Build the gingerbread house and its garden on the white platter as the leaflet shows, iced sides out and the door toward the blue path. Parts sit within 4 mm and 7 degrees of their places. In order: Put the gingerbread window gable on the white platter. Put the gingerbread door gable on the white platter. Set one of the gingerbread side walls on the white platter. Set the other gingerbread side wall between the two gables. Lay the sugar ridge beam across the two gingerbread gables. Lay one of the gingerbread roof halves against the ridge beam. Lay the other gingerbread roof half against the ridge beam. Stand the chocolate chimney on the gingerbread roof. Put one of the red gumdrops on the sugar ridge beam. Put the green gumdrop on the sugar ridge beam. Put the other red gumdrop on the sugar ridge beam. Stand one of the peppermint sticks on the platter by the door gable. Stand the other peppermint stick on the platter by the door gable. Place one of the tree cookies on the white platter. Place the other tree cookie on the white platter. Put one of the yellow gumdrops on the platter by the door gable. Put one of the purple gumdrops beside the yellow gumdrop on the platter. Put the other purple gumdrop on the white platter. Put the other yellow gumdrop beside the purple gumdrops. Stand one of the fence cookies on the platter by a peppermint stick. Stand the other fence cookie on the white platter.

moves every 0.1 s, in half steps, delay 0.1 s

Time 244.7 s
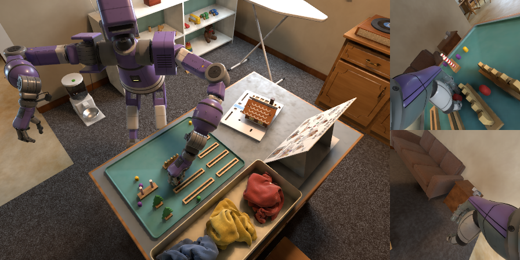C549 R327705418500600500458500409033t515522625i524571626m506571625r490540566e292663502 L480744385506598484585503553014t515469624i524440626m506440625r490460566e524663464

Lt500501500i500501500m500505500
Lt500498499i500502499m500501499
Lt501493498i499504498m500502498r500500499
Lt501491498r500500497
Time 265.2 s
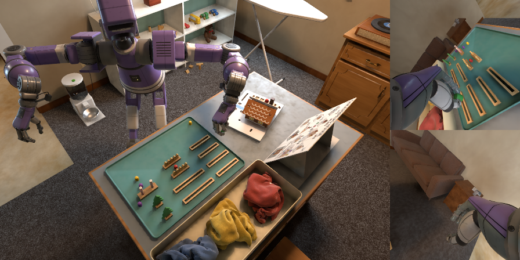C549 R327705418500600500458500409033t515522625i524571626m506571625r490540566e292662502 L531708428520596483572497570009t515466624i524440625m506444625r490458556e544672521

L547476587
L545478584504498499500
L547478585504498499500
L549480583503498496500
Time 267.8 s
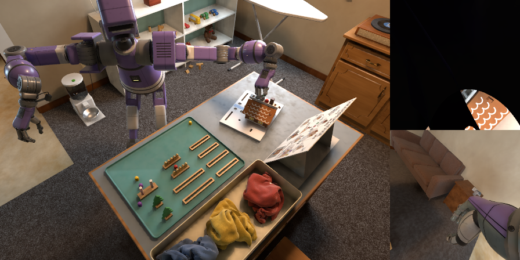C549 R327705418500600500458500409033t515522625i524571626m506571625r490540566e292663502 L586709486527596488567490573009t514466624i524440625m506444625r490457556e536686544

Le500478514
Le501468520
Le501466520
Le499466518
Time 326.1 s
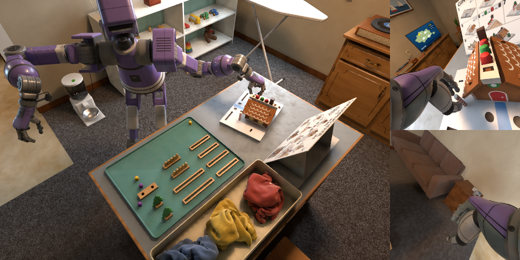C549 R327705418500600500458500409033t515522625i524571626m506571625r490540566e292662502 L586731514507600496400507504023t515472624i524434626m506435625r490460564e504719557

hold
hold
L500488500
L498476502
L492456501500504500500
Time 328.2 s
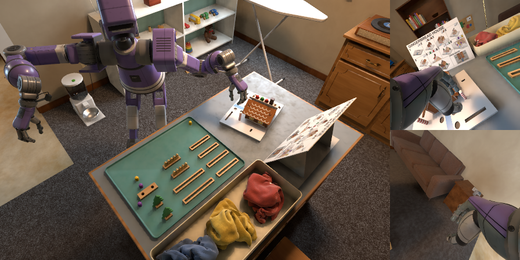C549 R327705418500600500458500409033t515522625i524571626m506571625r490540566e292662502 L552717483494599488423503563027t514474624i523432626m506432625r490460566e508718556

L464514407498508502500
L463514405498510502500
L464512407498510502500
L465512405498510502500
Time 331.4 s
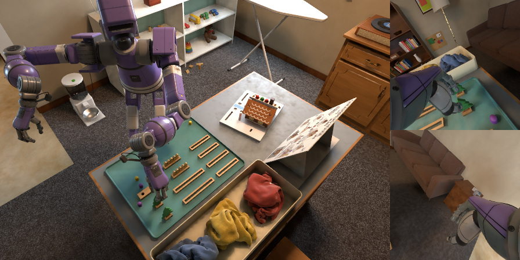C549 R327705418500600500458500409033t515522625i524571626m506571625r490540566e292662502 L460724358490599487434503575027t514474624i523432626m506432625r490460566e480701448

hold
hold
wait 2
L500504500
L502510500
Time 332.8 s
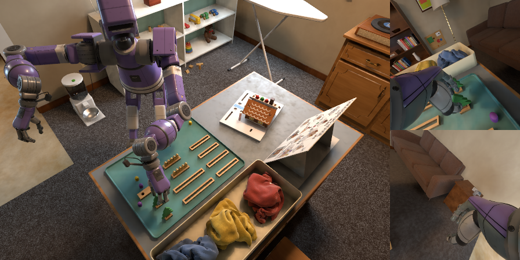C549 R327705418500600500458500409033t515522625i524571626m506571625r490540566e292662502 L461731358489598487434503575027t514474624i523432626m506432625r490460566e480704450

hold
Lt501496501i500506500m500505500
hold
Lt500495500i500507500m500505500
Lt500494500i500507500m500506500
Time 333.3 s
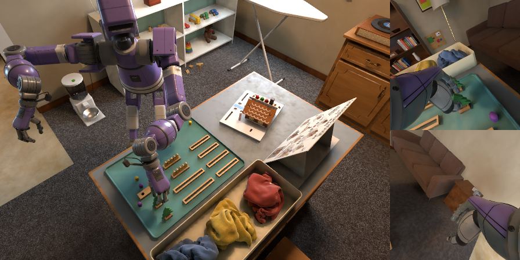C549 R327705418500600500458500409033t515522625i524571626m506571625r490540566e292662502 L461731358489598486434503575019t515471625i523437626m506436626r490460566e480704450

Lt500494500i500506500m500505500
Lt500495500i500507500m500506500
Lt500494499i500507499m500506499
Lt500494499i500506499m500506499
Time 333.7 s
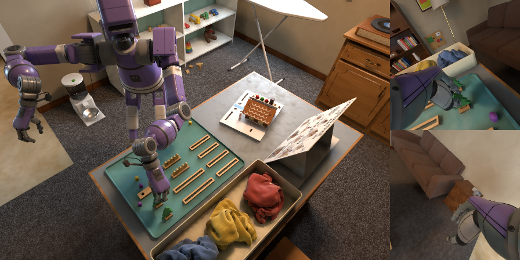C549 R327705418500600500458500409033t515522625i524571626m506571625r490540566e292662502 L461731358489598486434503575007t515465625i524444626m506443626r490460566e480704450

Lt500498499i500503499m500501499
Lt501492497i499505498m500502498
Lt501485495i498507497m500505497r500500497
Lt502481493i498509496m499507497
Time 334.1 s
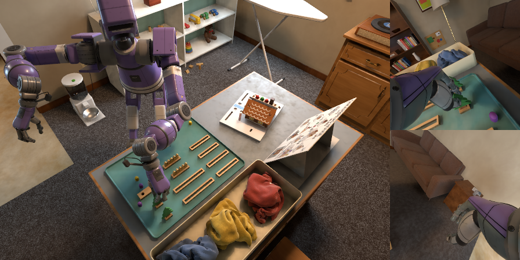C549 R327705418500600500458500409033t515522625i524571626m506571625r490540566e292662502 L461731358489598487434503575004t515465625i524446626m506444625r490460566e480704450

Lt502482494r500500497
L500494500t502483494r500500497
L502486500
L502472502r500500497e511486494
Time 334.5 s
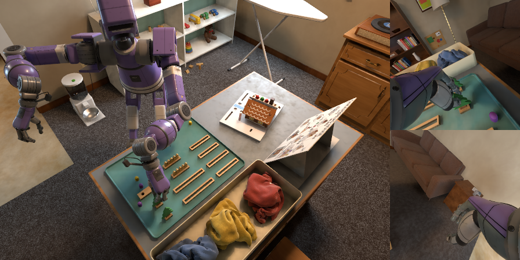C549 R327705418500600500458500409033t515522625i524571626m506571625r490540566e292662502 L461730358489598487434503575003t515464624i525447626m506445625r490460561e480704450

L503456505
L512444514i497509497r500499497
L528442529
L548454542
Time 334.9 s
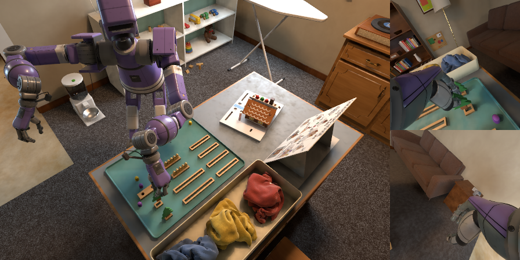C549 R327705418500600500458500409033t515522625i524571626m506571625r490540566e292662502 L463721361489598486434503575003t515464624i524446626m506445625r490459558e483701449

L562472555r500499499
L573486563
L577492565
L579492565i498510496m500506497r500499499
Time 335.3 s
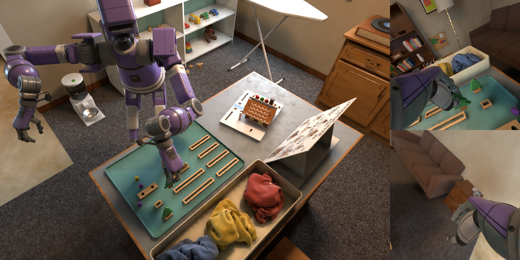C549 R327705418500600500458500409033t515522625i524571626m506571625r490540566e292662502 L476715372489598486434503575003t515464624i524446626m506445625r490458557e495704455

L576496567
L574498569e569508560
L572500568
L570502568
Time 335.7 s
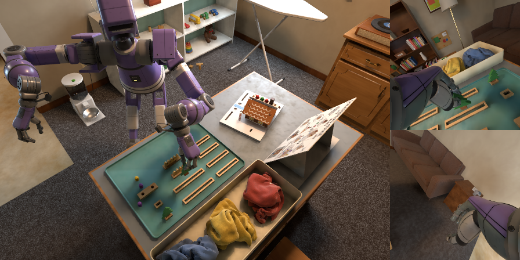C549 R327705418500600500458500409033t515522625i524571626m506571625r490540566e292662502 L492714387489598486434503575003t515464624i524447626m506445625r490457556e509708467

L567506572
L567504574
L563502575
L564502577
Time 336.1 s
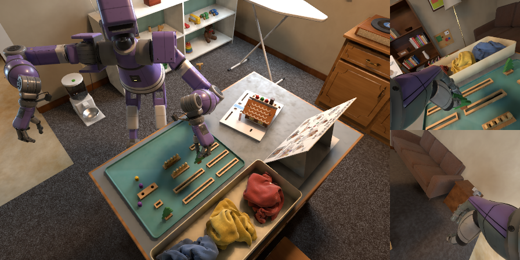C549 R327705418500600500458500409033t515522625i524571626m506571625r490540566e292662502 L506715402489598486434503575003t515464624i524447626m506445625r490457556e522708483

L562502577
L564502577
L561502575
L560502577
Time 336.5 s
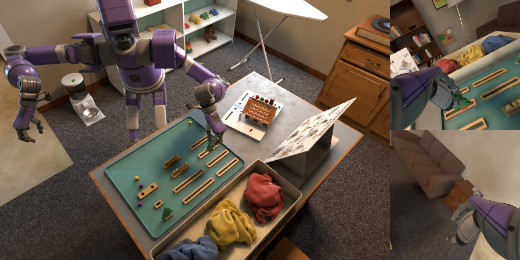C549 R327705418500600500458500409033t515522625i524571626m506571625r490540566e292662502 L520715418489598486434503575003t515464624i524447626m506445625r490457556e530707502

L558498578
L554494580
L554494582500498500500
L551494583500496500500
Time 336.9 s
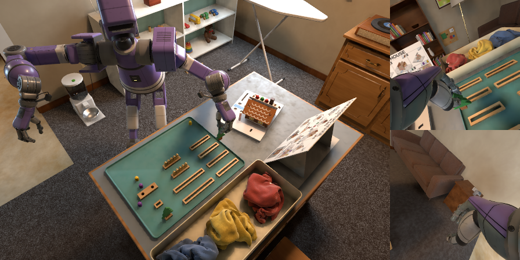C549 R327705418500600500458500409033t515522625i524571626m506571625r490540566e292662502 L531714435489598486434503575003t515464624i524447626m506445625r490457556e529710520

L547492587500496500500
L540490588500496500500t504483494i497510496
L538488591498496498500
L536488593e470510558
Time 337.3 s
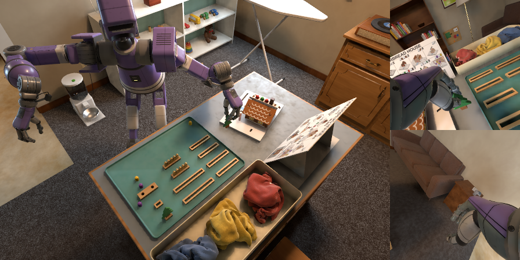C549 R327705418500600500458500409033t515522625i524571626m506571625r490540566e292662502 L541712453489598484432505573003t515464624i524447626m506445625r490457556e523716532

L536488591500496500500e476498563
L536488591500496500500e474496559
L534490589498496500500e473490565
L536490589498496500500
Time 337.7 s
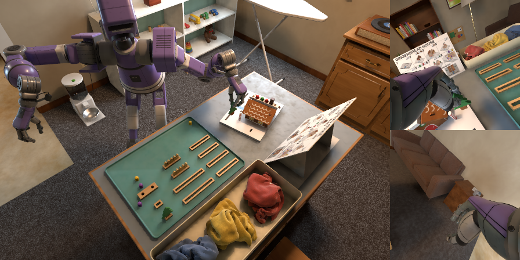C549 R327705418500600500458500409033t515522625i524571626m506571625r490540566e292662502 L549709473491598482431507572003t515464624i524447626m506445625r490457556e517717545

L538488589498494500500
L544486588498494500500
L550488581496492499500
L557490576494490499500
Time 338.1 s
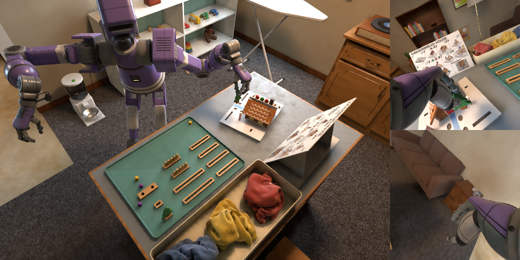C549 R327705418500600500458500409033t515522625i524571626m506571625r490540566e292662502 L557706492492598480428509569003t515464624i524447626m506445625r490457556e511716554

L565494573494488497500
L568496566492486497500
L573494563490484496500
L576494557490484496500
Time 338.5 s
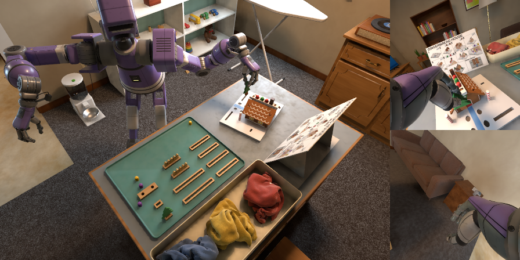C549 R327705418500600500458500409033t515522625i524571626m506571625r490540566e292662502 L571704507496596473422514561003t515464624i524447626m506445625r490457556e510715557

L580498554490484496500
L583506540492486497500
L589518516494490497500
L588528492498492498500
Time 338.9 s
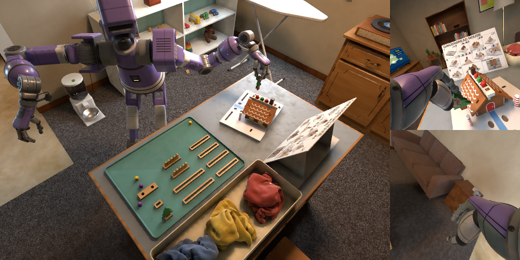C549 R327705418500600500458500409033t515522625i524571626m506571625r490540566e292662502 L589705516500594466417519552003t515464624i524447626m506445625r490457556e513712557

L585538473500496498500
L570550469
L548560477
L529564486
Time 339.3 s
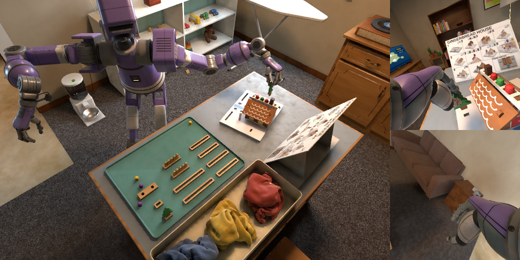C549 R327705418500600500458500409033t515522625i524571626m506571625r490540566e292662502 L604712513501594466416519550003t515464624i524447626m506445625r490457556e521708552

L509556493
L501544496
L498530498
L498514498
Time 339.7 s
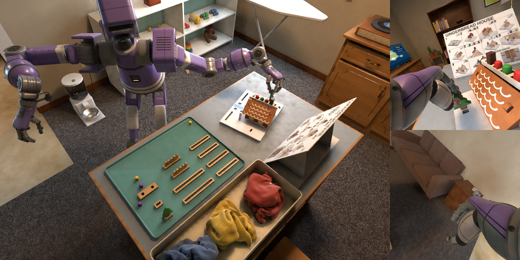C549 R327705418500600500458500409033t515522625i524571626m506571625r490540566e292662502 L607724511502594466416520550003t515464624i524447626m506445625r490457556e520711549

hold
hold
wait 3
L500502500498498498500
L498504502497496495500
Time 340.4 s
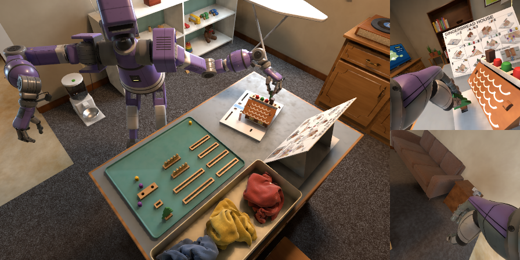C549 R327705418500600500458500409033t515522625i524571626m506571625r490540566e292662502 L607726511502594466416520550003t515464624i524447626m506445625r490457556e519712549

L495506503496494497500
L498506502
L500506502
L500504500
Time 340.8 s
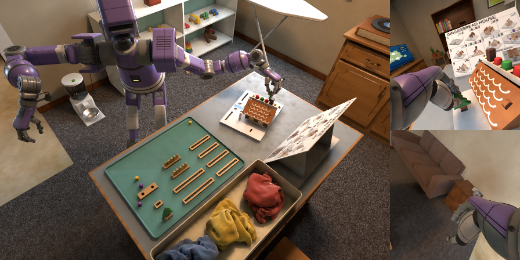C549 R327705418500600500458500409033t515522625i524571626m506571625r490540566e292662502 L607727511505593464415522547003t515464624i524447626m506445625r490457556e517715549

Lt503483494i497511495m500505498
L500502500
hold
L500504502
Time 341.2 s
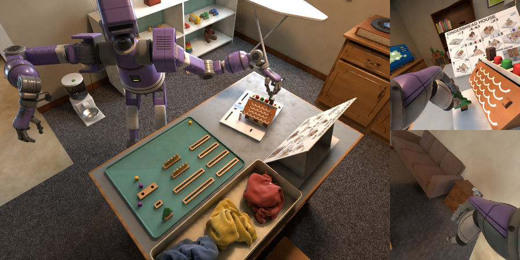C549 R327705418500600500458500409033t515522625i524571626m506571625r490540566e292662502 L607727511505593464415522547003t515464624i524447625m506445625r490457556e517715549

hold
L499502504502500500500
L502502500506500503500
L505502495508500503500
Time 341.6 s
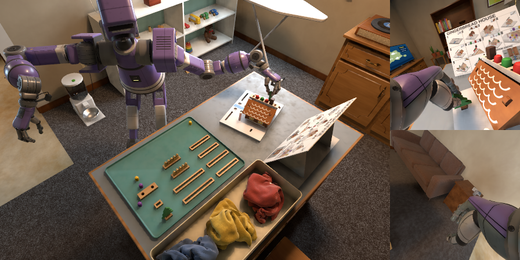C549 R327705418500600500458500409033t515522625i524571626m506571625r490540566e292662502 L607728512505594465414522547003t515464624i524447625m506444625r490457556e517715549

L506502491511500506500
L505504493513498508500
L500500502496500497500
hold
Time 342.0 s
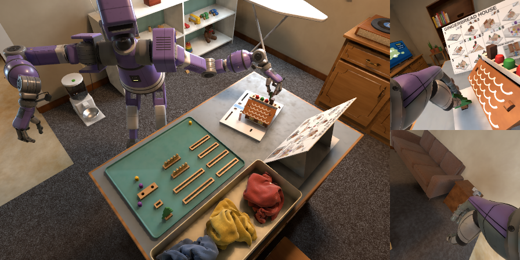C549 R327705418500600500458500409033t515522625i524571626m506571625r490540566e292662502 L608728510501596472414515548003t515464624i524447625m506444625r490457556e519712549

hold
hold
hold
hold
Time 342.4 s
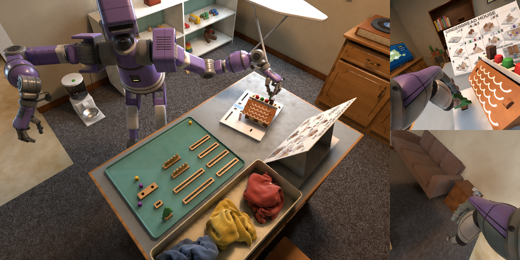C549 R327705418500600500458500409033t515522625i524571626m506571625r490540566e292662502 L607728511503595468414519548003t515464624i524447625m506444625r490457556e518713549

L500500502500498500500
L497500504500494500500
L497500504500494500500
L497500504
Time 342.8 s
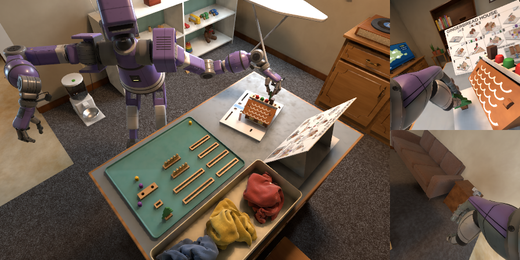C549 R327705418500600500458500409033t515522625i524571626m506571625r490540566e292662502 L607728512504595468413519545003t515464624i524447625m506444625r490457556e517714549

L498500502502498502500
L500502498506498503500
L503500494510500504500
L503500492511500506500
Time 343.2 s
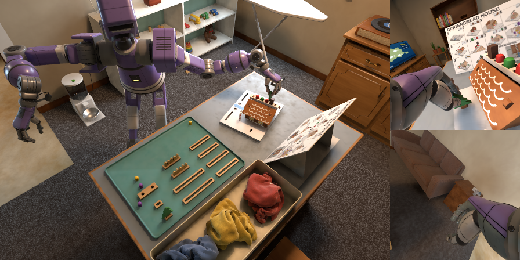C549 R327705418500600500458500409033t515522625i524571626m506571625r490540566e292662502 L607728512503595470412517545003t515464624i524447625m506444625r490457556e517714550

L504500490511500506500
L506502489511500506500
L506502489511498506500
L506502489511498506500
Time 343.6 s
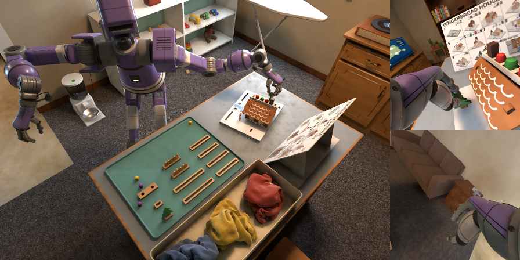C549 R327705418500600500458500409033t515522625i524571626m506571625r490540566e292662502 L608728510499598478412509546003t515464624i524447625m506444625r490457556e520711549

L503504492509500506500
L503504494508502503500
L503504496504500503500
L500506498
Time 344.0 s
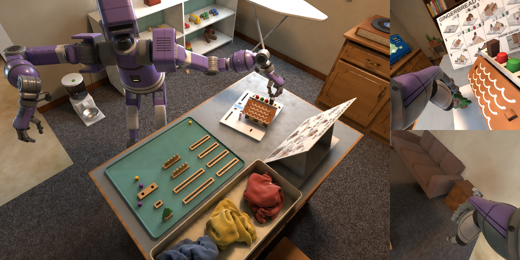C549 R327705418500600500458500409033t515522625i524571626m506571625r490540566e292662502 L608729508496599485411504546003t515464624i524447625m506444625r490457556e523708548

L500506500500500500500
L500504500
hold
Lt505483494i497510496m500506497
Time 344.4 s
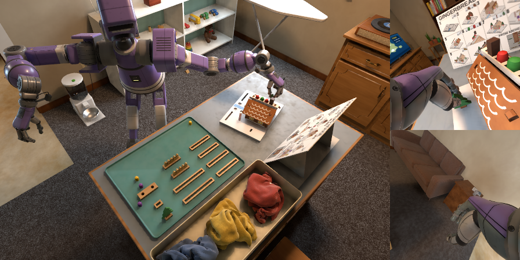C549 R327705418500600500458500409033t515522625i524571626m506571625r490540566e292662502 L608730508496599485411503546003t515464624i524447625m506444625r490457556e523708548

hold
hold
L500502500
hold
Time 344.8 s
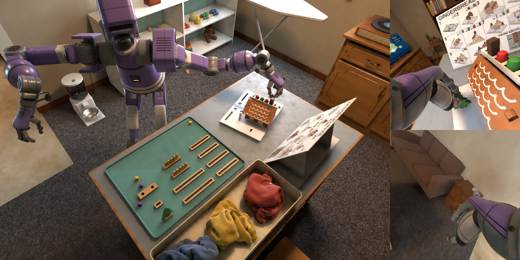C549 R327705418500600500458500409033t515522625i524571626m506571625r490540566e292662502 L608730508496599484411503546003t516464624i523447626m507445625r490457556e523708548

hold
Lt503487496i498508497m499504498
Lt501496499i500503499m500501499
Lt500501500i500499500m500499500
Lt500501500i500499500m500499500
Lt500502500i499498500m500498500
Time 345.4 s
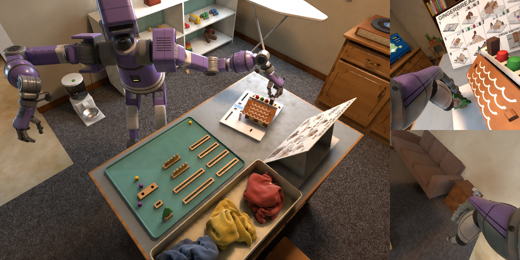C549 R327705418500600500458500409033t515522625i524571626m506571625r490540566e292662502 L608730508496599484411503546006t515465625i524445626m507444625r490457556e523708548

Lt500502500i500498500m500498500
Lt500505500i500493500m500494500r500501502
Lt500509500i500487500m500490500r500501505
Lt500507500i500489500r500502506
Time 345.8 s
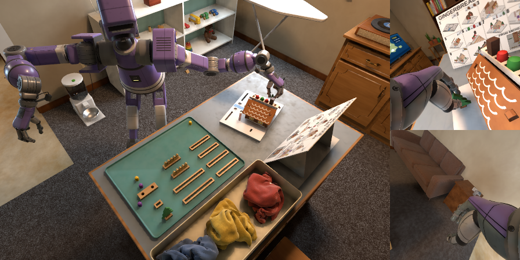C549 R327705418500600500458500409033t515522625i524571626m506571625r490540566e292662502 L608730508496599484411503546011t515468625i523443626m507441625r490458556e523708548

Lr500502506
Lr500501505
hold
Lr500500502
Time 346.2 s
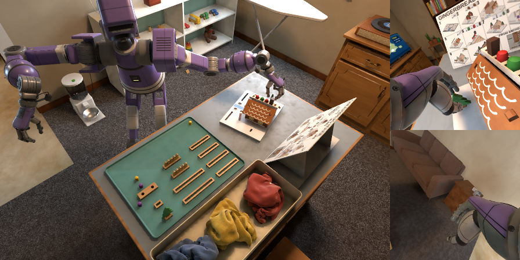C549 R327705418500600500458500409033t515522625i524571626m506571625r490540566e292662502 L608730508496599484411503546027t515474625i523432626m507432625r490460564e523708548

hold
hold
L500488500
L500474500
L496452501
